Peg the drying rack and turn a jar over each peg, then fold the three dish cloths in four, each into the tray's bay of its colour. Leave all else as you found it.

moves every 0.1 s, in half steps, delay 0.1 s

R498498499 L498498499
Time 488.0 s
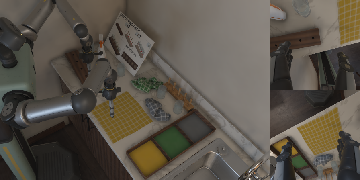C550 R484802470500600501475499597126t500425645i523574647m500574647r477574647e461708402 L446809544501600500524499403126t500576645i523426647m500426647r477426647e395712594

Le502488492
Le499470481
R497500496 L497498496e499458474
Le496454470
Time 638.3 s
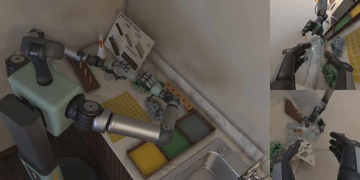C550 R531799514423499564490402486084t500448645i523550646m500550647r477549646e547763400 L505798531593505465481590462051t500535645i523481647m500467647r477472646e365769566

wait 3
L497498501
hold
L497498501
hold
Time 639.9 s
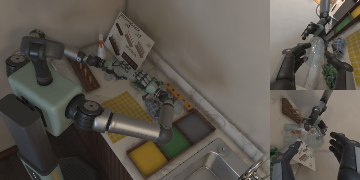C550 R524801519423496564492402484084t500448645i523550646m500550647r477549646e548765403 L505798531593503464482590461051t500535645i523481647m500467647r477472646e366770566

R482498511
R485496506
R492496502
R496498500
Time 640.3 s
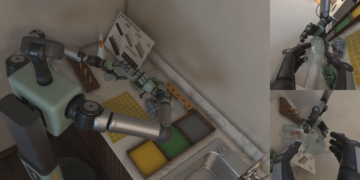C550 R520801522423495564492402484084t500448645i523550646m500550647r477549646e548765405 L505798531593503464482590461051t500535645i523481647m500467647r477472646e366770566

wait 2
Rt500505500i500496500m500497500r500496500
Rt500507500i500494500m500495500r500495500
Rt500506500r500495500
Rt500503500i500495500m500495500r500495500
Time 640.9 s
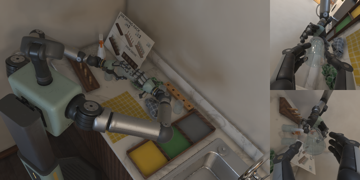C550 R520801522423495564492402484077t500453645i523546646m500547647r477546646e548765405 L505798531593503464482590461051t500535645i523481647m500467647r477472646e366770566

Ri500495500m500495500r500495500
Rt500501500i500495500m500495500r500495500
Rt500502500i500495500m500495500r500495500
Rt500503500i500495500m500495500r500495500
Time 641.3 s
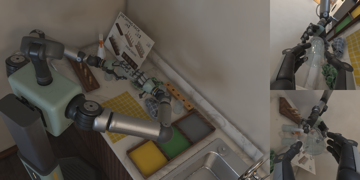C550 R520801522423495564492402484070t500454645i523541646m500542647r477541646e548765405 L505798531593503464482590461051t500535645i523481647m500467647r477472646e366770566

Rt500504500i500495500m500495500r500495500
Rt500505500i500495500m500495500r500495500
Rt500505500i500495500m500495500r500495500
Rt500505500i500495500m500495500r500495500
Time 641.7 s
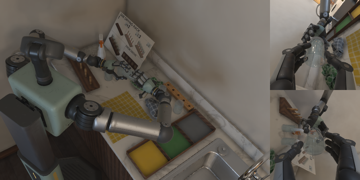C550 R520801522423495564492402484060t500458645i523535646m500536647r477535646e548765405 L505798531593503464482590461051t500535645i523481647m500467647r477472646e366770566

Rt500505500i500495500m500495500r500495500
Rt500500499i500495500m500500499r500495500
Ri500495500r500495500
Rt500499500i500495500r500495500
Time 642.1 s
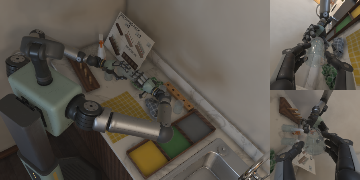C550 R520801522423495564492402484057t500460645i523530646m500535647r477530647e548765405 L505798531593503464482590461051t500535645i523481647m500467647r477472646e366770566

Ri500495500r500495500
Ri500495500r500495500
Ri500495500m500500501r500501500
Ri500495500r500501500 Lm500507499r500507499
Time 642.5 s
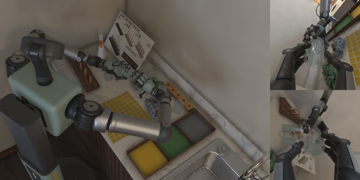C550 R520800522423495564492402484058t500459645i523524646m500535646r477526647e548765405 L505798531593503464482590461051t500535645i523481647m500467647r477472646e366770566

Ri500499500
Rt500505499i500498499m500498499r500496499
Rt500511498i500496498m500495499r500493498
Rt500514498i500493498m500493499r500491498
hold
Rt500513498i500492498m500493499r500491498
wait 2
Rt500513498 Lt500493499i500503499m500504499r500504499
Lt500501500i500501500m500501500r500501500
Li500499500m500499500r500499500
hold
Lt500500499i500498500m500498500r500498500
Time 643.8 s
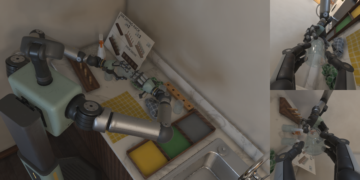C550 R520801522423495564492402484054t500461645i523522646m500533646r477525646e548766405 L505798531593503464482590461054t500538645i523480647m500466647r477471647e366770566

Lt500501500i500498500m500498500r500498500
Lt500504500i500494500m500495500r500494500
Lt500509500i500488500m500492500r500489500
Lt500511500i500482500m500489500r500487500
Lt500512500i500478500m500488500r500487500
Lt500510500i500482500m500490500r500489500
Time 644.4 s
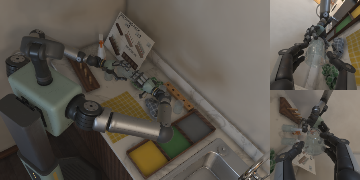C550 R520801522423495564492402484054t500461645i523522646m500533646r477525646e548766405 L505798531593503464482590461068t500544645i523469647m500458647r477462647e366770566

Lt500505500m500494500
Lm500498500
Lt500499500m500501500
hold
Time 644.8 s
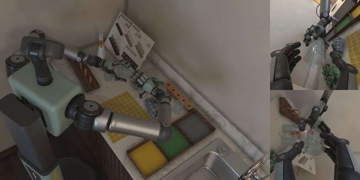C550 R520801522423495564492402484054t500461645i523522646m500533646r477525646e548765405 L505798531593503464482590461084t500551645i523452647m500450647r477451647e366770566

Li500499500
Lt500499500
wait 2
L481498510
L464498523499498502500
L451498530503496511500
L447496530507496520500e453452506
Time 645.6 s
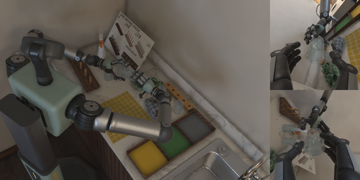C550 R520801522423495564492402484054t500461645i523522646m500533646r477525646e548765405 L502798534593503464482590461083t500551645i523451647m500450647r477451647e362769566

R497496498498498495500 L456498521510496526500e462442506
R499496497497496489500 L472498509510494531500e484444505
R502494497495494484500 L479498504510494531500e491446504
R503494495494494478500e503480506 L481500505510494531500e499448502
